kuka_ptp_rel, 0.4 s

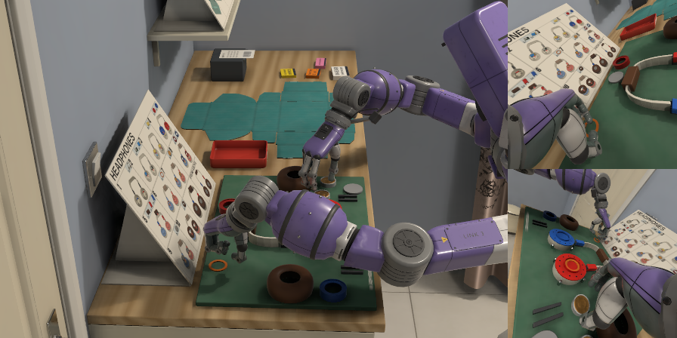R joints 115 58 -66 111 88 -69 8, 523 -151 60, 3 3 -100, 71 71 4, 51, tips 15 14 124, 24 80 125, 6 80 125, -10 41 66. L joints 118 23 -62 48 81 -71 -19, 717 144 35, -1 0 -100, -78 63 0, 7, tips 17 -31 107, 18 -63 108, 6 -43 74, -10 -40 66. Torso joints 358. Base. Camera 537 1467 988, 8 -87 -48, -100 -8 -3

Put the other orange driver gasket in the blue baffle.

R: PTP_REL {A1 -0.86, A2 -0.22, A3 -0.37, A4 0.65, A5 -1.15, A6 0.80, A7 0.76}
R: GRIP(51.2)
L: PTP_REL {A1 -0.91, A2 -1.45, A3 0.34, A4 -4.79, A5 -0.34, A6 2.04, A7 -3.41}
L: GRIP(6.7)
